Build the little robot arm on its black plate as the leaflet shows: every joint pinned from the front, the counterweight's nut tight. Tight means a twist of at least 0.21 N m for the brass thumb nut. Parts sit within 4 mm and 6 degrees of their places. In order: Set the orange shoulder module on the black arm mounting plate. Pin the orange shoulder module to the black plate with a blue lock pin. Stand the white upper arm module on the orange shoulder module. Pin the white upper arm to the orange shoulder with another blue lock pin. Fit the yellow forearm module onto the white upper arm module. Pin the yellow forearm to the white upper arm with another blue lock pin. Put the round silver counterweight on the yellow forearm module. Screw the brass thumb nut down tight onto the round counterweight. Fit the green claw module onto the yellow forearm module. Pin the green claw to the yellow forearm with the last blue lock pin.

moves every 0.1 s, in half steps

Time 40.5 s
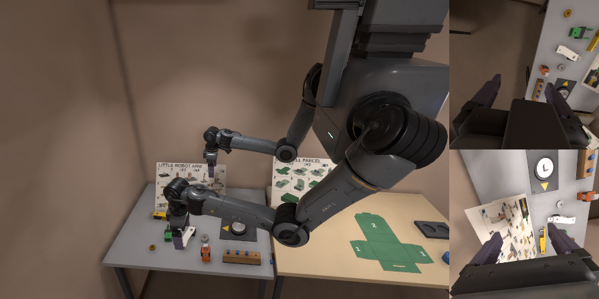C531 R486685500500600500492500400094e573637476 L464682392500600500508500600094e549630361

hold
R483492502502500510500
R459480506507500523500
R444468506509500533500
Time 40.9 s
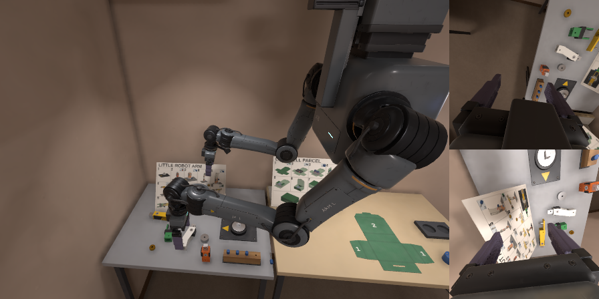C531 R480682501488599503492503400094e573637476 L464682392500600500508500600094e549630361

R435456504511500540500
R430446500510500544500
R428434500509500549500
R427420497511500553500
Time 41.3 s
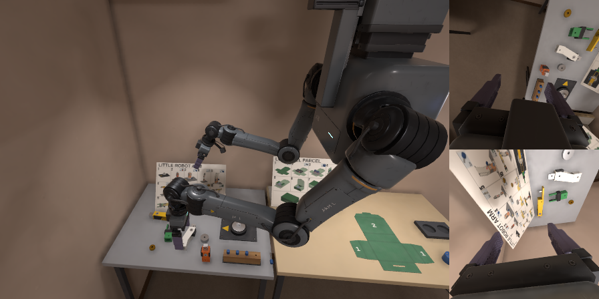C531 R464669501455588511490508401094e575637475 L464682392500600500508500600094e549630361

R430408494510498554500
R435396491509498556500
R442384489509498559500
R453372485508498560500
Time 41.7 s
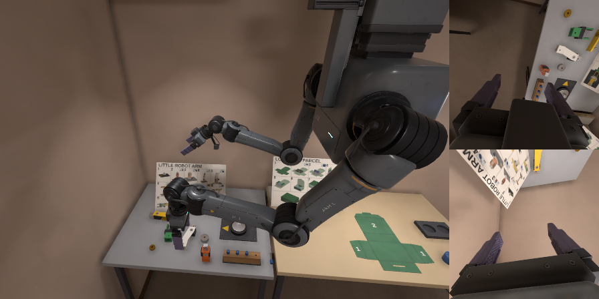C531 R450644499422560516488511401094e578638472 L464682392500600500508500600094e549630361

R462362480506498562500
R473354476506496562500
R487350474506496562500
R503348471503496562500
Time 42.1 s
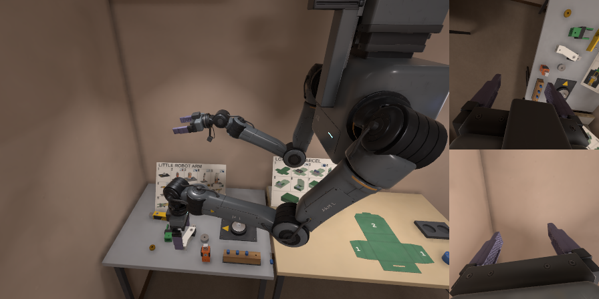C531 R446611494403517516485509402094e580639469 L464682392500600500508500600094e549630361

R517348470503494562500
R531352468502494561500e514502483
R544358469502494558500
R555364470501494555500
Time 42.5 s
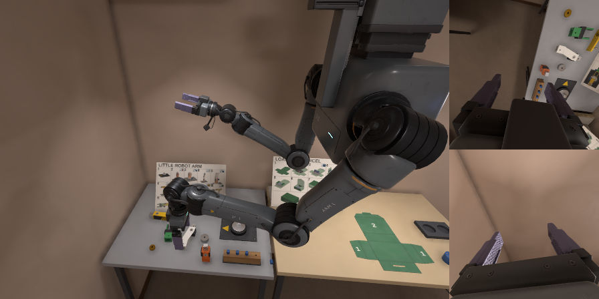C531 R454579487405473512487505401094e583639465 L464682392500600500508500600094e549630361

R564372472501494555500
R568386473501494552500
R570398474500494547500
R572408479500494544500
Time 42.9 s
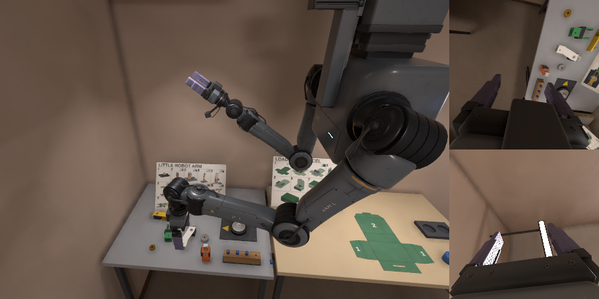C531 R469554481421439507490501401094e585639464 L464682392500600500508500600094e549630361

R570422480501494540500
R550448486501496527500
R521480496
R504496498
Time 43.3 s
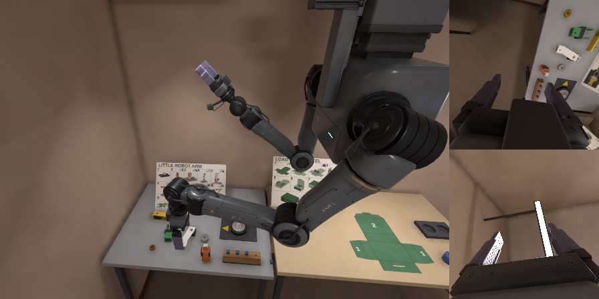C531 R478545479432427505492500400094e586639463 L464682392500600500508500600094e549630361

R498500499499500502500
hold
hold
B500500497
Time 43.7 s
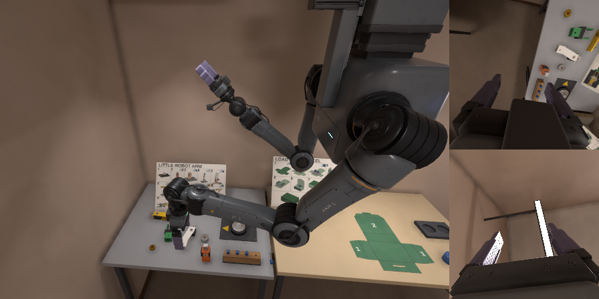C531 R478545479432427506492499400094e586639463 L464682392500600500508500600094e549630361

B499501491
B499502482
B499502473
B498503464
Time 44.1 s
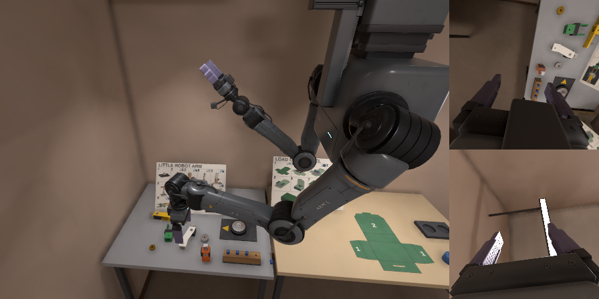C531 R483545486433427510486499401094e589639463 L463682400500600500514500599094e546630363

B497504456
B497505449
B497505443
R500500500 B497506437
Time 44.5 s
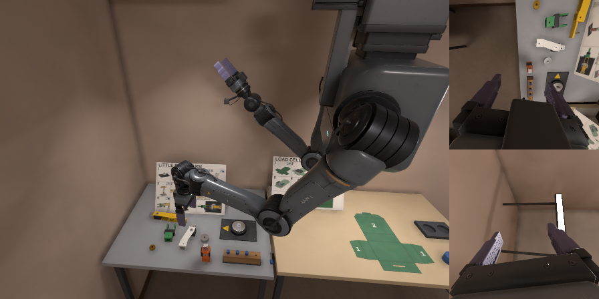C531 R499545502435427521469500405094e599639462 L465682421500600500530500595094e541630369

B496506432
B496506427
B496507424
B496507422
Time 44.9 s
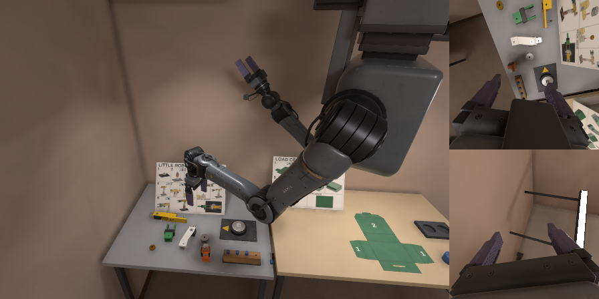C531 R524545520442427535448500414094e613639458 L473682448500600500551500586094e536630380

B496507421
B496507421
B495507422
R500500500500500500500 B495507424
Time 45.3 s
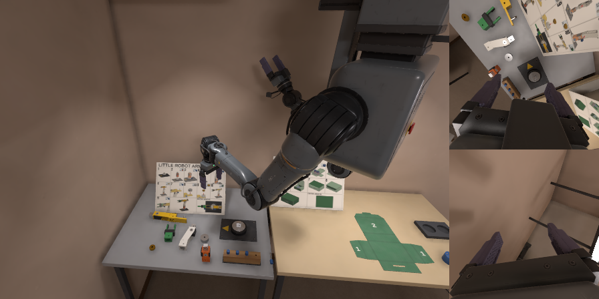C531 R555545531452427548429500429094e626639450 L488682474500600500571500571094e532630394

B496507427
R500500500 B497506431
B497506436
B497505442
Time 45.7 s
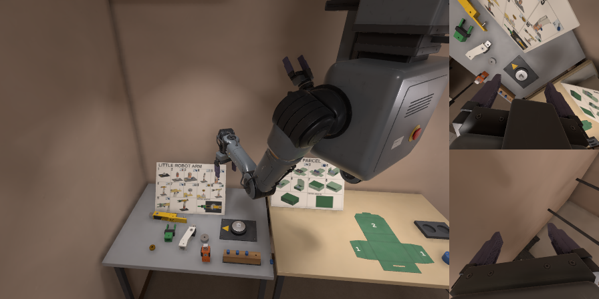C531 R584545535463427557416500446094e636639440 L506682494500600500584500554094e532630406

B497505448
B497504455
B498503464
B498502472
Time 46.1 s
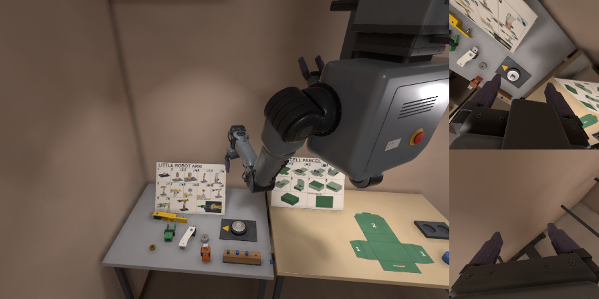C531 R601545534471427562410500457094e641639433 L519682503500600500590500543094e534630413

B499502480
B499501489
hold
hold
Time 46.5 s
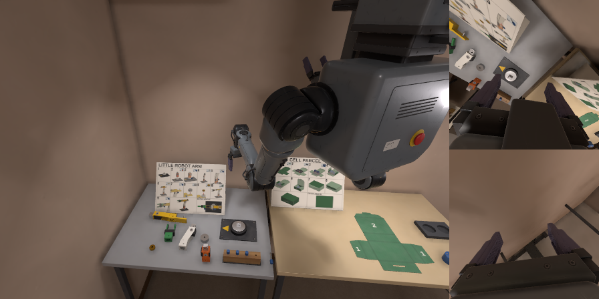C531 R605545534473427563408500460094e643639431 L522682505500600500591500540094e534630415

hold
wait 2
E505500
E524499
E553499
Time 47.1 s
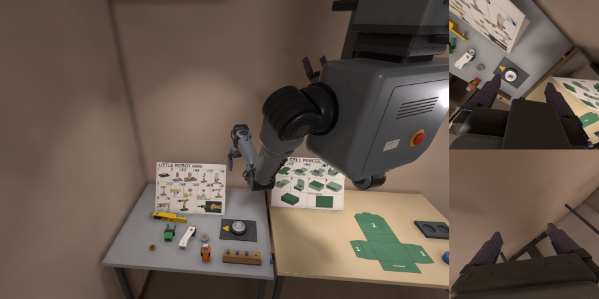C531 R605545534473427563408500460094e643639431 L522682505500600500591500540094e534630415

E585498
E613497
E634497
E646496
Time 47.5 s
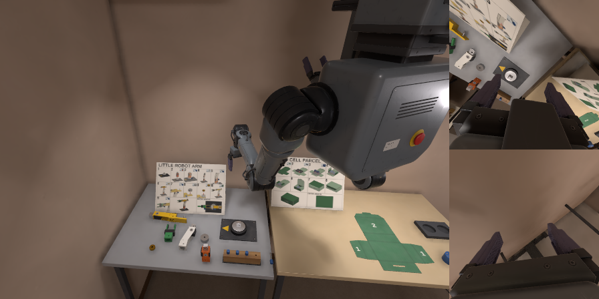C531 R605545534473427563408500460094e643639431 L522682505500600500591500540094e534630415

E647496
E638497
E618497
E590498
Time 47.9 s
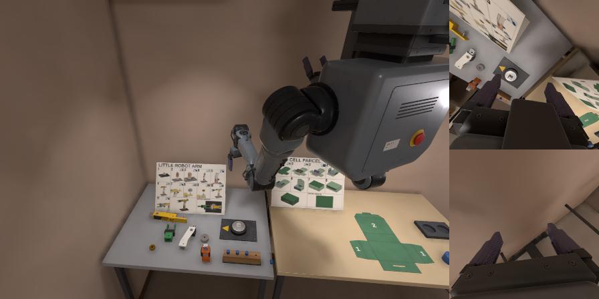C531 R605545534473427562408500460094e643639431 L522682505500600500591500540094e534630415

E555499
hold
hold
hold
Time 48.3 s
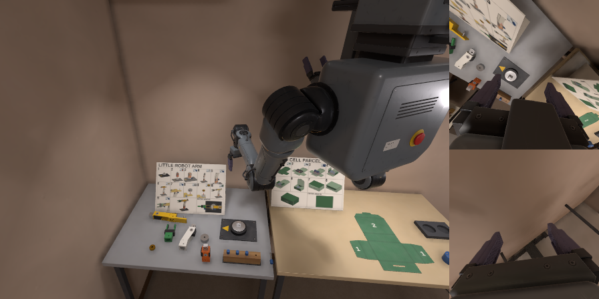C531 R605545534473427562408500460094e643639431 L522682505500600500591500540094e534630415

hold
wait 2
L489512480500500500474
L477524459
L468532438
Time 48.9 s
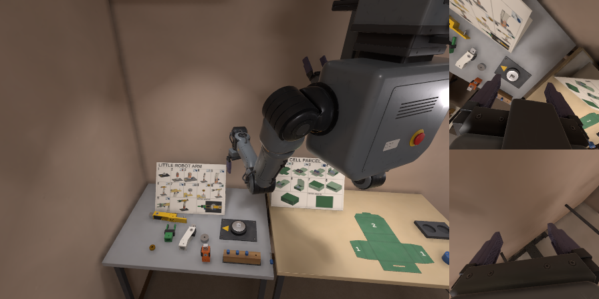C531 R605545534473427562408500460094e643639431 L519685501500600500591500541094e534632411

L462532428
L453536417
L451538411
L448538408496506501500
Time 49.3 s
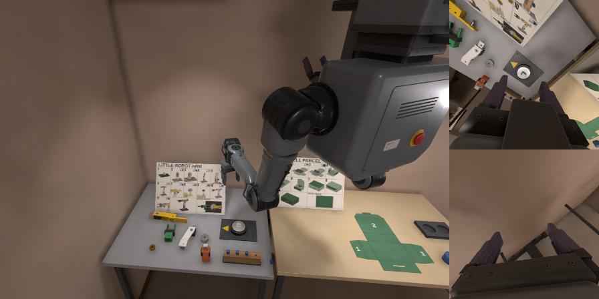C531 R605545534473427562409500460094e643639431 L509692483500600500591500540068e535637396

L447538406493512501500
L447538406490518500500
L449540405487522500500
L450544407486522499500
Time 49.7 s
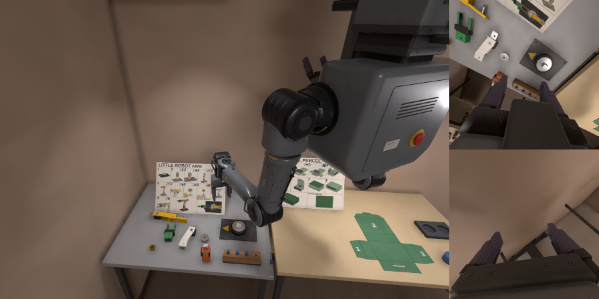C531 R605545534473427562408500460094e643639431 L497701462499600493596502528068e534639383

L450546407485524497500
L453550407485526497500
L455554410485524497500
L462560418486522496500
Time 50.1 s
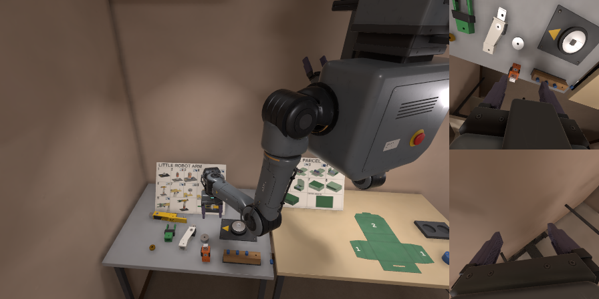C531 R605545534473427563408500460094e643639431 L486713441499598482600502509068e531639375

L468566428489520496500
L477566444492514499500
L486562460494510499500
L493554475496506498500
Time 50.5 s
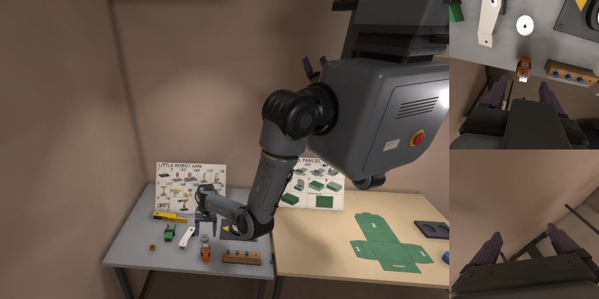C531 R605545534473427563408500460094e643639431 L481727428499597475600500497068e524638372

L496544485
L499524493
hold
hold
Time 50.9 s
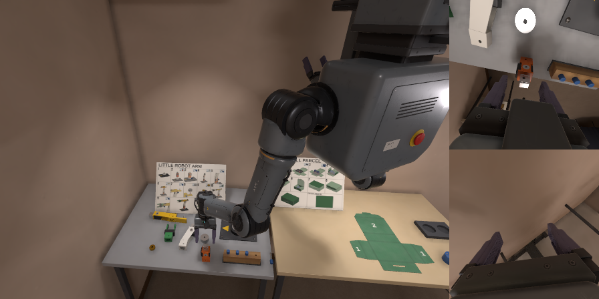C531 R605545534473427563408500460094e643639431 L480733426499597474600500496068e522638373

hold
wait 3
L501526494
L500550490
L500554487
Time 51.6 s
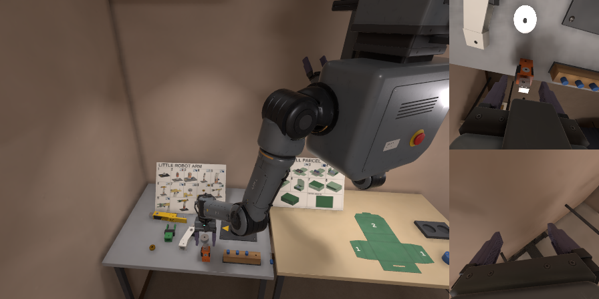C531 R605545534473427563408500460094e643639431 L480739425499597474600500496068e520638375

L501548489
L501538489
L499526493
L499512498
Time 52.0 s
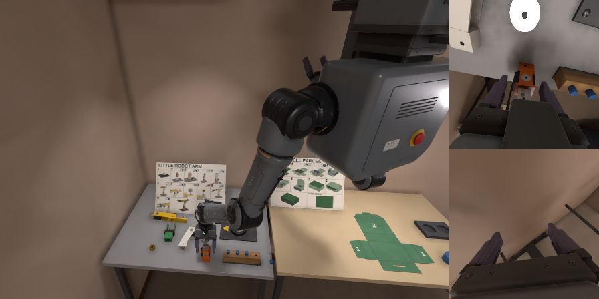C531 R605545534473427563408500460094e643639431 L480748423499597474600500496068e517637378

hold
L500500497
L500500497500498500460
L500500500500498500460
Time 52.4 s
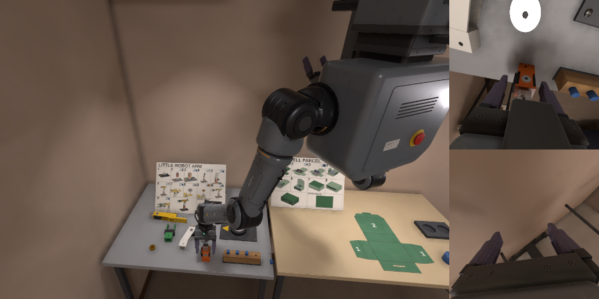C531 R605545534473427563408500460094e643639431 L480748423499597474600500496068e517637378

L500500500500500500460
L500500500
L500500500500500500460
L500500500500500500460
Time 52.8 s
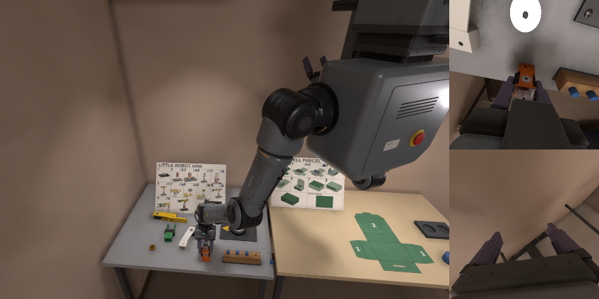C531 R605545534473427563408500460094e643639431 L480748423499597474600500497044e517637379

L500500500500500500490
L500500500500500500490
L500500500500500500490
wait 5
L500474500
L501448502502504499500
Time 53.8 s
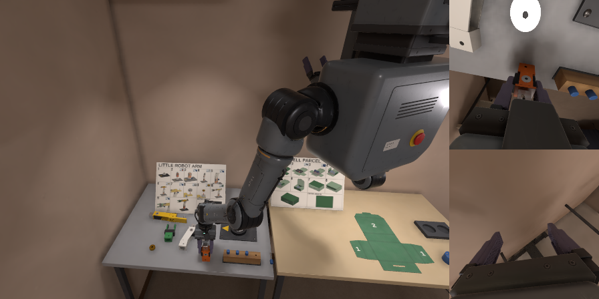C531 R605545534473427562408500460094e643639431 L480747423499597474600500496044e518637377

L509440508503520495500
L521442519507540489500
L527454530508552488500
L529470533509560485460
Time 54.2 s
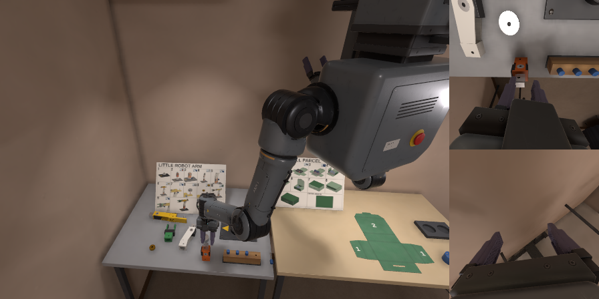C531 R605545534473427562408500460094e643639431 L484733426499598479595495471034e522638369

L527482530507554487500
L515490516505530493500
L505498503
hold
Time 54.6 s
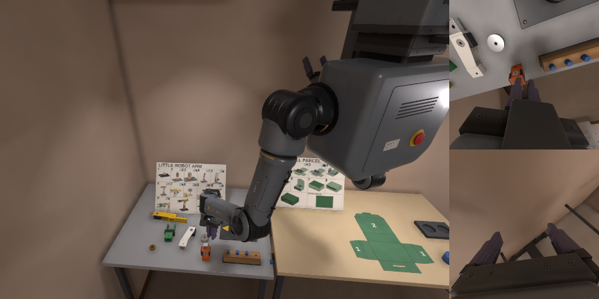C531 R605545534473427563408500460094e643639431 L488731430499599483584491447007e522638369

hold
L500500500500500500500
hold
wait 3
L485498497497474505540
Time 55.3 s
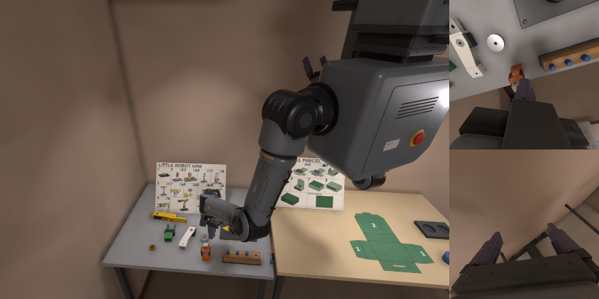C531 R605545534473427563408500460094e643639431 L488731430499599483584491447000e522638369

L472496494492448509540
L471496496489440512540
L475500495490444513540
L481516490493460511540
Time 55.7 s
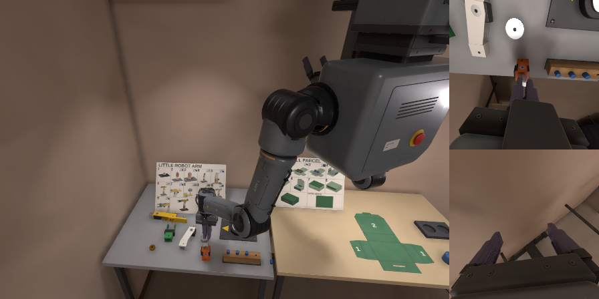C531 R605545534473427562408500460094e643639431 L482730429500597476599497487016e522638373

L491530486495476507540
L497522493498490504537
hold
L499500498500500500500
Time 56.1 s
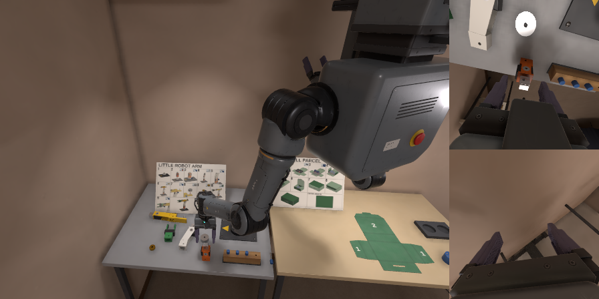C531 R605545534473427563408500460094e643639431 L480735427499597474600500498068e521638374

hold
hold
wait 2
L502520496500502500500
L502540490500504500500
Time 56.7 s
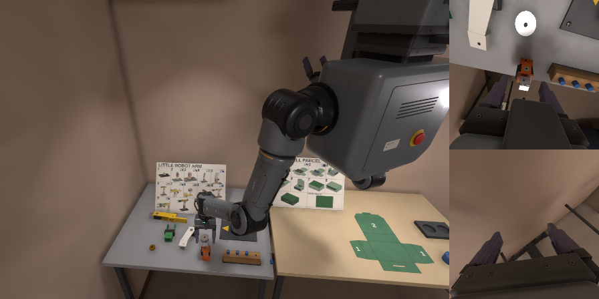C531 R605545534473427563408500460094e643639431 L480735427499597474600500497068e520638375

L503546487
L500546487
L500538490
L499524493
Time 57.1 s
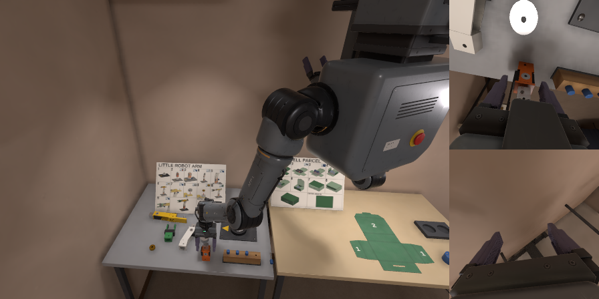C531 R605545534473427563408500460094e643639431 L481746424499597474600500496068e517637378

L499512496
hold
hold
L500500500500502500460
L500500500500502500460
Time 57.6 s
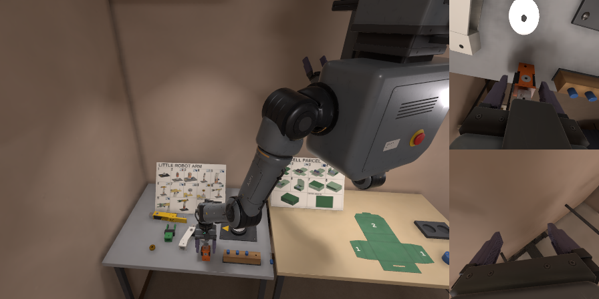C531 R605545534473427563408500460094e643639431 L481748424499597474600500495068e517637379

L500500500500500500460
L500500500500500500460
L500500500500500500460
L501500502500500500490
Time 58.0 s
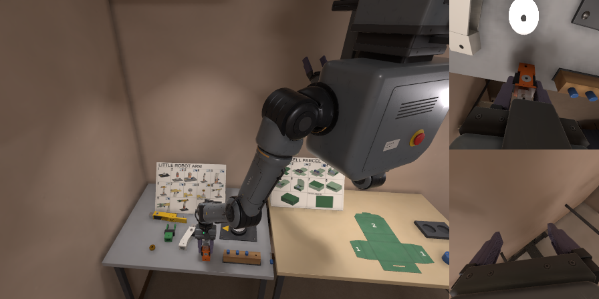C531 R605545534473427563408500460094e643639431 L481748424499597474600500495044e517637379

L501500502500500500490
L500500500500500500490
L500500500
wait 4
L500474500
L501448502500502500500
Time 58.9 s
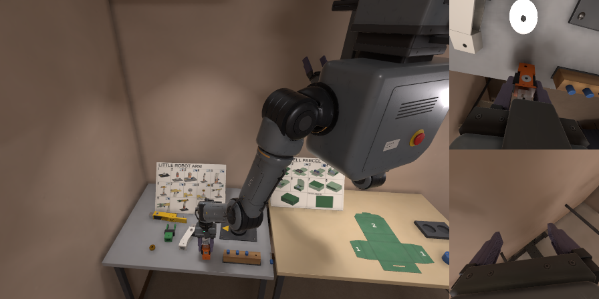C531 R605545534473427562408500460094e643639431 L481744424499597474600500495044e517637377

L509440508503520495500
L518442519507540489500
L525454528508552488500
L528468531507558487500
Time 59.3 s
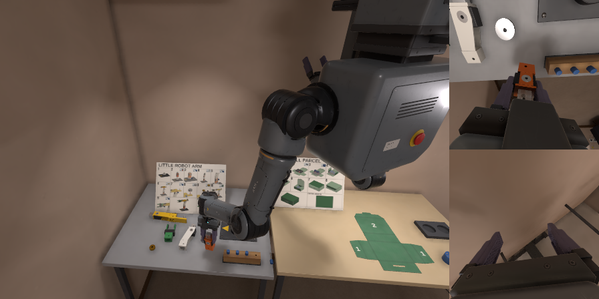C531 R605545534473427562408500460094e643639431 L485733428498598480593494463044e521638370

L529478533507560487500
L528482531510560487500
L527484530511560488500
L525486528511562491500
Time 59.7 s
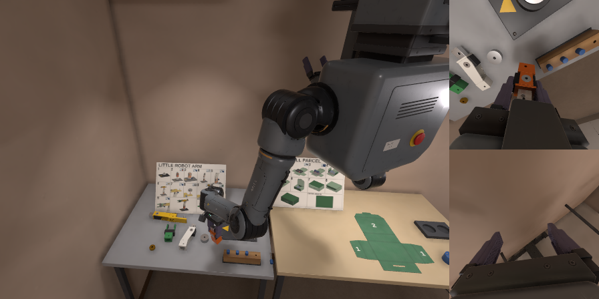C531 R605545534473427562408500460094e643639431 L492729435499599487565491424044e520637369

L527488530509562492500
L525490528509560492500
L523490528511562494500
L523490525510562497500
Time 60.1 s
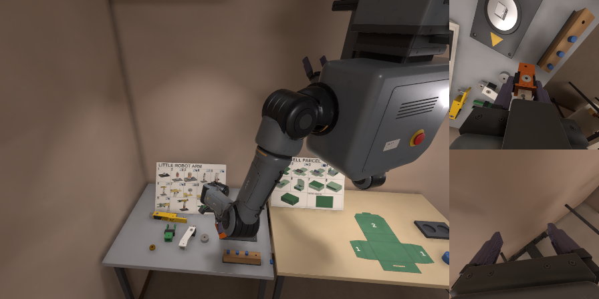C531 R605545534473427563408500460094e643639431 L497727441499600495521495402044e514636369

L524490527510560497500
L525490528510562497500e474490500
L524492527510562500500
L526494525511560501500
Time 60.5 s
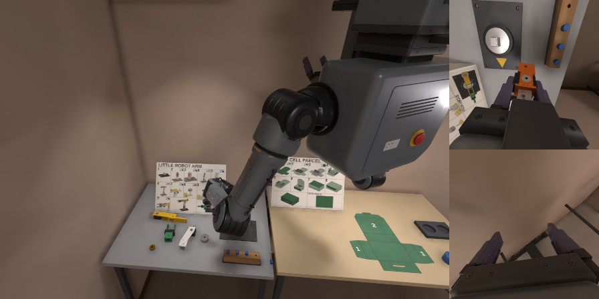C531 R605545534473427562408500460094e643639431 L503725447500600503474503404044e507633369

L523492528511562501500
L523492528510562502500
L525492528511560504500
L528494529511560507500
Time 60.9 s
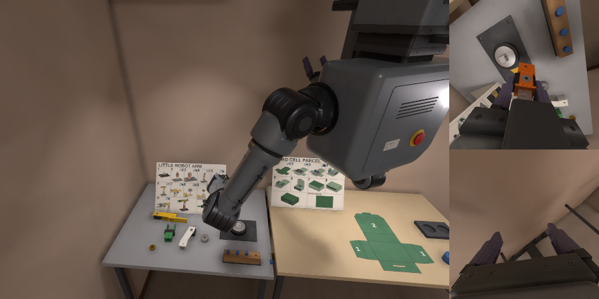C531 R605545534473427563408500460094e643639430 L509723453501599511432509427044e500630371

L527496530511562507500e480490514
L528496531511562507500
L532496533510560510500
L532498536512560511500
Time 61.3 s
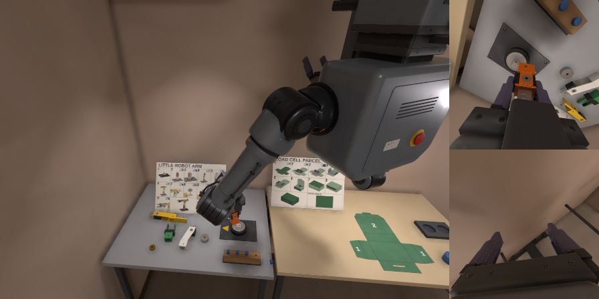C531 R605545534473427563408500460094e643639431 L516723461501598519406507468044e495627376

L536506538512560511500
L536516538510556512500
L525528528508542509500
L511534514505524506500
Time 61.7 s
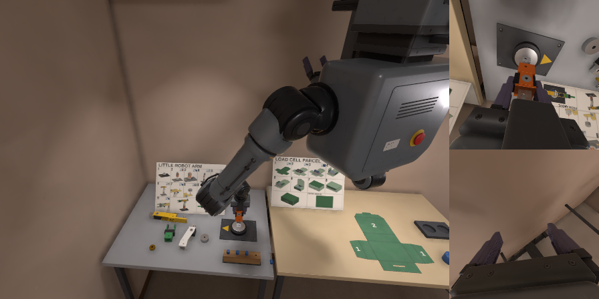C531 R605545534473427562408500460094e643639431 L522728468502597525400500505044e494626384

L501522502503510503500
L502506499
hold
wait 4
L499500498
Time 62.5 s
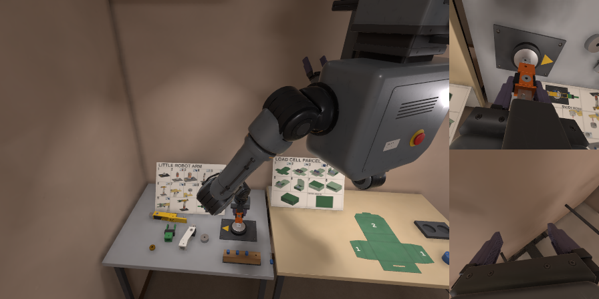C531 R605545534473427563408500460094e643639431 L522730467501597526400500507044e495627385

L502502496502500499500
L502506496
L502508499
L500510500
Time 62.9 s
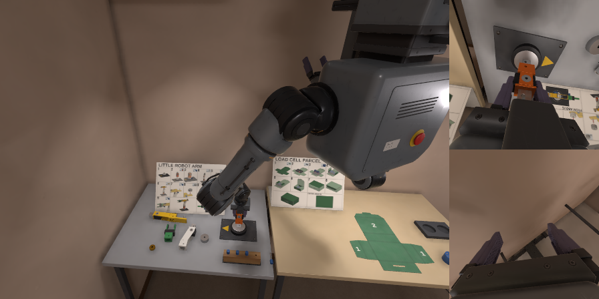C531 R605545534473427563408500460094e643639431 L523731467502597526400500507044e495627385

L500510500
L500510500
L500510500
L500510500
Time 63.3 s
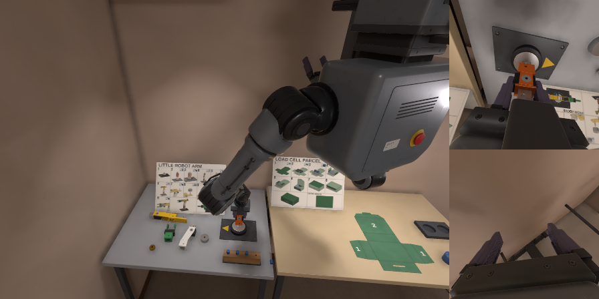C531 R605545534473427562408500460094e643639431 L523734467502596526400500507044e496627386

L500510500
L500510500
L500510500
L500510500
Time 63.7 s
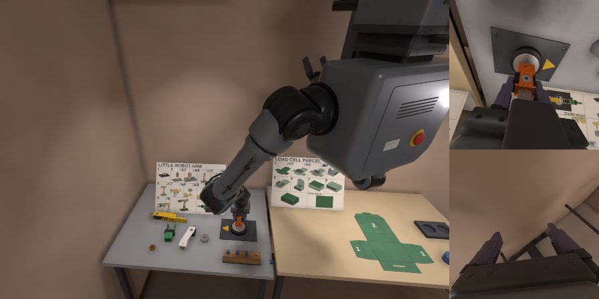C531 R605545534473427563408500460094e643639431 L523736467502596526400500507044e497628387

L500510500
L500508500
L500510500
L500508500
